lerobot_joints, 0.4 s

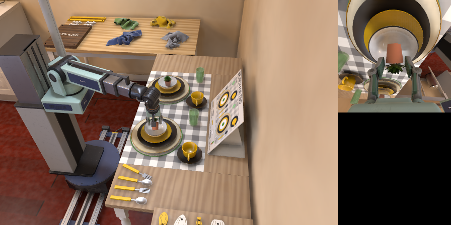R joints 21 92 59 59 10 -99 56, 577 -163 107, -5 21 -98, -97 -24 -1, 49. Torso joints 599. Camera 855 -1214 1181, -13 72 -68, 99 14 -4
{"j1.pos": 21.5, "j2.pos": 92.0, "j3.pos": 58.7, "j4.pos": 58.8, "j5.pos": 10.4, "j6.pos": -98.9, "j7.pos": 55.5, "grip.pos": 51, "t1.pos": 599.3}

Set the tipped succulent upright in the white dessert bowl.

{"j1.pos": 27.5, "j2.pos": 89.8, "j3.pos": 68.1, "j4.pos": 68.2, "j5.pos": 25.4, "j6.pos": -102.7, "j7.pos": 63.7, "grip.pos": 41, "t1.pos": 599.3}
